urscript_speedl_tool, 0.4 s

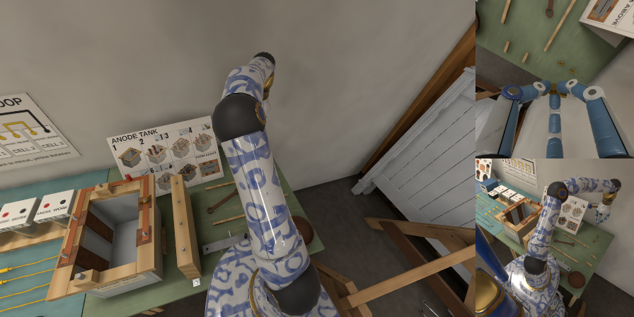R 75 497 602, -1 100 1, -34 -1 94, 11, tips 0 -14 146, 10 6 145, -12 7 146. Base. Camera 773, 0 74 67, 100 0 0

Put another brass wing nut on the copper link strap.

speedl(in_tool([0.256, -0.165, 0.003, 0.01, -0.01, 1.45]), a=5)
rq_move(254)
set_thumb([0.000, 0.000, 0.000])
set_index([0.000, 0.000, 0.000])
set_middle([0.000, 0.000, 0.000])
set_base([0.000, 0.000, 0.000])
